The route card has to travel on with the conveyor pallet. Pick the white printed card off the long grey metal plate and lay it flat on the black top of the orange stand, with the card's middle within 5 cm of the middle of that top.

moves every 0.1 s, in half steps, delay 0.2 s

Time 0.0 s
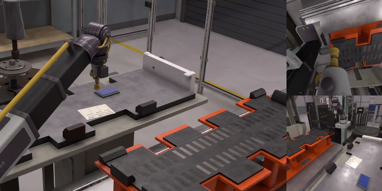C526 R470663576500600500576500565040e458625557

hold
R499502513
R496508535
R493516563
R491524590
R489528605
R488530611
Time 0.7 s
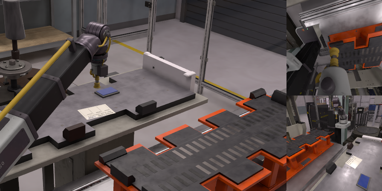C526 R469665585500600500576500565040e458627563

R485532612
R487534613
R487538613
R487538613
R486540610
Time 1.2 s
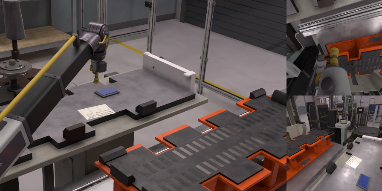C526 R466674614500600500576500565040e456633590

R484542609
R485548605
R486550606
R487556604
R488558602
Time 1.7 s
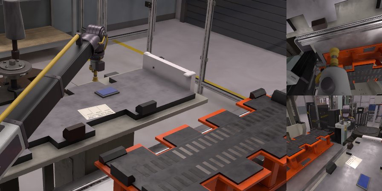C526 R462685642500600500576500565040e454642617

R488564600
R489566598
R489572593
R489578589
R489584582
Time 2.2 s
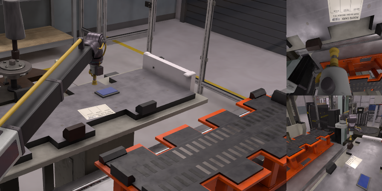C526 R459703671500600500576500565040e452659647

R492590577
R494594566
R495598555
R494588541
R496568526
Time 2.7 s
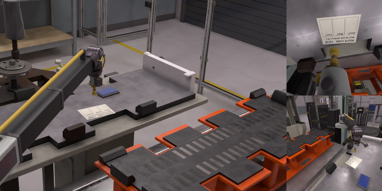C526 R457724688500600500576500565040e451675663

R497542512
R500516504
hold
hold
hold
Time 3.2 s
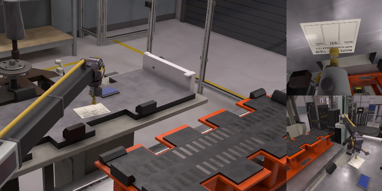C526 R457737693500600500576500565040e450689669

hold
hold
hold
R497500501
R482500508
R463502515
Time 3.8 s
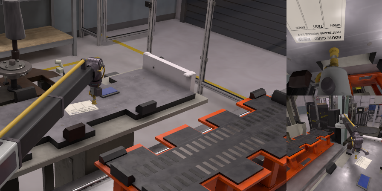C526 R457737693500600500576500565040e450689669

R442506524
R433512528
R436526525
R451540520
R472542511
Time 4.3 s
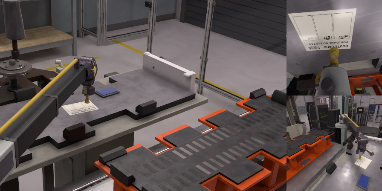C526 R447738698500600500576500565040e441690673

R488534505
R497526501
R500520500
hold
hold
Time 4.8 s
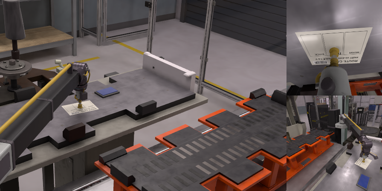C526 R440748701500600500576500565040e435699676

R500502500500500500460
hold
hold
hold
hold
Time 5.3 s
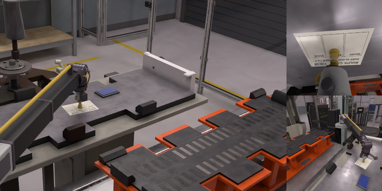C526 R440748701500600500576500565000e435699676

hold
hold
hold
R501482498
R504456498
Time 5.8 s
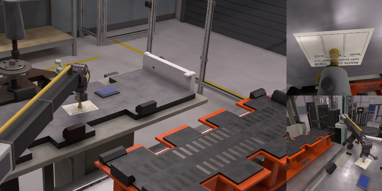C526 R440748701500600500576500565000e435699676

R509426493
R513410489
R520412486
R523428485
R515458490
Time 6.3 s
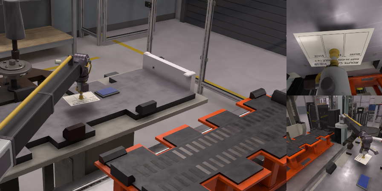C526 R442733699500600500576500565000e436687675

R506484497
hold
hold
hold
R520480486
R540460472
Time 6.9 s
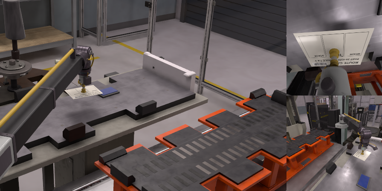C526 R444725697500600500576500565000e439678673

R560444457
R572444449
R582446444
R586450442
R586458442
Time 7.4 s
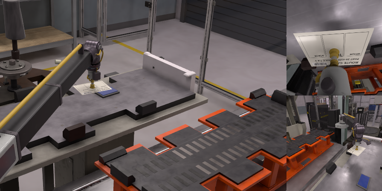C526 R458714688500600500576500565000e449670665

R590464442
R591468440
R589472439
R589476436
R592478436
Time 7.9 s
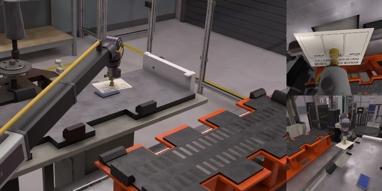C526 R480704673500600500576500565000e469660651

R593480437
R593480437
R593484437
R593488437
R592490438
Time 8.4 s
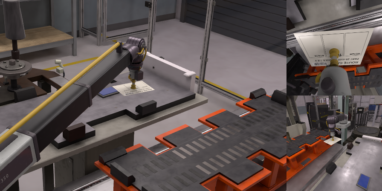C526 R506698654500600500576500565000e494654632

R593490437
R594490435
R594492435
R592494436
R592496436
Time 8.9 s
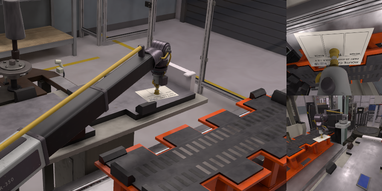C526 R530696638500600500576500565000e516652617

R593500437
R595502438
R593504437
R594504435
R594508435
